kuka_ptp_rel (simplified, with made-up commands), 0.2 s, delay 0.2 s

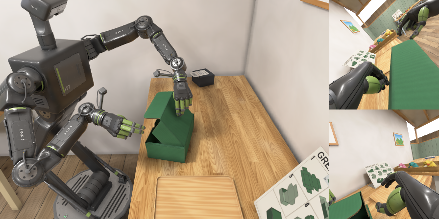R joints 36 40 -65 137 -32 -91 125, 475 -123 1002, 81 37 -46, 57 -71 41, 49, tips 15 15 124, 24 79 126, 7 79 126, -10 40 66, -21 39 59. L joints 111 28 -133 80 -6 26 107, 580 59 967, 11 -23 -97, -39 89 -26, 0, tips 14 -58 118, 22 -47 123, 5 -41 118, -10 -43 56, -22 -42 51. Torso joints 406. Base. Camera 827 -749 1543, -30 78 -55, 94 34 -5

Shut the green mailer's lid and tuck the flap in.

R: PTP_REL {A1 4.15, A2 1.68, A3 1.43, A4 1.55, A5 8.78, A6 0.33, A7 -7.65}
R: GRIP(53.4)
R: SET_thumb({thumb_x -0.1, thumb_y -1.6, thumb_z 0.0})
R: SET_middle({middle_x -0.1, middle_y 2.1, middle_z 0.0})
